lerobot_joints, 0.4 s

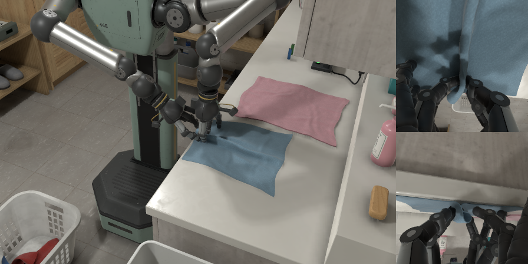R joints 94 -21 -110 81 -19 1 -2, 341 425 921, -11 77 -62, -96 -24 -13, 33, tips 0 -26 145, 23 101 131, 0 25 146, -23 98 133. L joints 5 114 -15 129 -66 11 -49, 346 456 922, 2 0 -100, 100 6 2, 0, tips 0 9 145, 23 -77 145, 0 -8 146, -23 -78 145. Torso joints 682. Camera 1322 825 1759, -73 -30 -62, -40 92 3
{"right_j1.pos": 93.9, "right_j2.pos": -20.6, "right_j3.pos": -109.5, "right_j4.pos": 81.0, "right_j5.pos": -18.5, "right_j6.pos": 0.9, "right_j7.pos": -1.6, "right_grip.pos": 26, "right_thumb_x.pos": 0.0, "right_thumb_y.pos": -26.3, "right_thumb_z.pos": 144.7, "right_index_x.pos": 23.0, "right_index_y.pos": 100.7, "right_index_z.pos": 130.9, "right_middle_x.pos": 0.0, "right_middle_y.pos": 24.8, "right_middle_z.pos": 146.3, "right_ring_x.pos": -23.0, "right_ring_y.pos": 98.3, "right_ring_z.pos": 132.9, "left_j1.pos": 4.8, "left_j2.pos": 113.8, "left_j3.pos": -15.1, "left_j4.pos": 129.4, "left_j5.pos": -66.1, "left_j6.pos": 11.3, "left_j7.pos": -48.8, "left_grip.pos": 0, "left_thumb_x.pos": 0.0, "left_thumb_y.pos": 9.1, "left_thumb_z.pos": 145.4, "left_index_x.pos": 23.0, "left_index_y.pos": -77.2, "left_index_z.pos": 144.9, "left_middle_x.pos": 0.0, "left_middle_y.pos": -7.9, "left_middle_z.pos": 146.2, "left_ring_x.pos": -23.0, "left_ring_y.pos": -78.0, "left_ring_z.pos": 144.8, "t1.pos": 682.5}

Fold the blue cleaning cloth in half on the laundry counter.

{"right_j1.pos": 93.7, "right_j2.pos": -20.9, "right_j3.pos": -109.5, "right_j4.pos": 80.5, "right_j5.pos": -18.5, "right_j6.pos": 1.0, "right_j7.pos": -1.7, "right_grip.pos": 27, "right_thumb_x.pos": 0.0, "right_thumb_y.pos": -26.7, "right_thumb_z.pos": 144.8, "right_index_x.pos": 23.0, "right_index_y.pos": 103.6, "right_index_z.pos": 128.0, "right_middle_x.pos": 0.0, "right_middle_y.pos": 25.0, "right_middle_z.pos": 147.2, "right_ring_x.pos": -23.0, "right_ring_y.pos": 102.1, "right_ring_z.pos": 129.1, "left_j1.pos": 4.9, "left_j2.pos": 113.8, "left_j3.pos": -15.2, "left_j4.pos": 129.4, "left_j5.pos": -66.1, "left_j6.pos": 11.3, "left_j7.pos": -48.8, "left_grip.pos": 0, "left_thumb_x.pos": 0.0, "left_thumb_y.pos": -2.9, "left_thumb_z.pos": 140.5, "left_index_x.pos": 23.0, "left_index_y.pos": -77.8, "left_index_z.pos": 145.5, "left_middle_x.pos": 0.0, "left_middle_y.pos": 8.1, "left_middle_z.pos": 139.2, "left_ring_x.pos": -23.0, "left_ring_y.pos": -77.2, "left_ring_z.pos": 145.7, "t1.pos": 682.5}
